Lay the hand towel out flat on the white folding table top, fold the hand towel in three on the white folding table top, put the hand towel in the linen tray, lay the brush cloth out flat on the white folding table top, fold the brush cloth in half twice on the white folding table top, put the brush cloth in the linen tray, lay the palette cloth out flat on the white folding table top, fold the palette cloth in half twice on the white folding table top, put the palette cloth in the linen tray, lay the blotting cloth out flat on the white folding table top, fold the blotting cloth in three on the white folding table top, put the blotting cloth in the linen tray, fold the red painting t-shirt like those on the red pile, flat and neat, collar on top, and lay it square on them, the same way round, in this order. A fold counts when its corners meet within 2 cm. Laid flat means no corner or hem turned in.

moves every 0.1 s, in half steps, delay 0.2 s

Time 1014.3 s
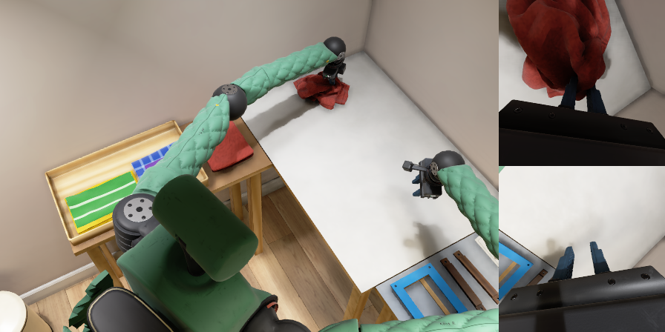C555 R618854471486595528507473596030e643773332 L572892626511597522544476586018e471817531

hold
hold
hold
L496496495499502498495
L496496495499500498495
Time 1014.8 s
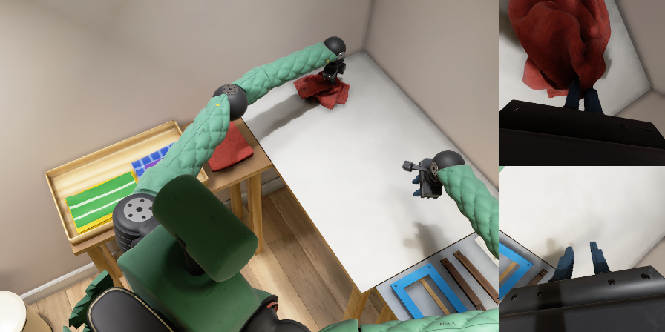C555 R618854471486595528507473596030e643773332 L572892626511597522544476586009e471817531

L494494495500500500500
hold
hold
L497496497
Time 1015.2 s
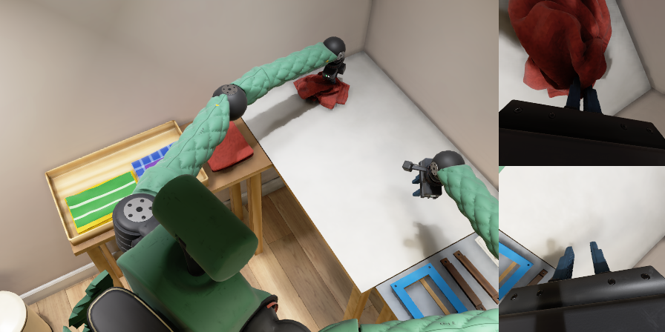C555 R618854471486595528507473596030e643773332 L572892626511597521545476586007e471817531

hold
hold
hold
hold
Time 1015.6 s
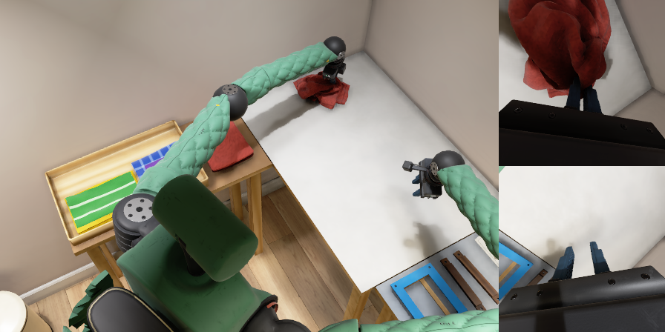C555 R618854471486595528507473596030e643773332 L573892626511597521545476586007e472817530

hold
hold
L497496497
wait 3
R486484494513506496506 L497472490
